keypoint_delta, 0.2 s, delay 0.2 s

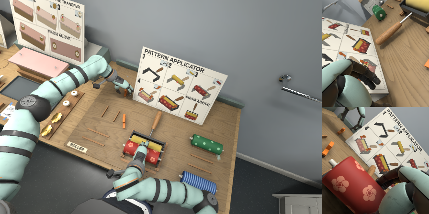R -9 688 151, 9 97 24, 34 -26 91, 50, tips 13 8 104, 18 70 105, 4 71 105. L -120 700 459, 0 100 0, -100 0 10, 37, tips 13 -15 104, 17 -64 105, 4 -64 105. Base. Camera 793, 9 87 48, 99 -11 0

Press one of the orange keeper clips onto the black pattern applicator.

R501500485504495513495503487t502527494i499482497m499491498 L500501501504499499495499500t500500500i500500500m500500500 B513506500
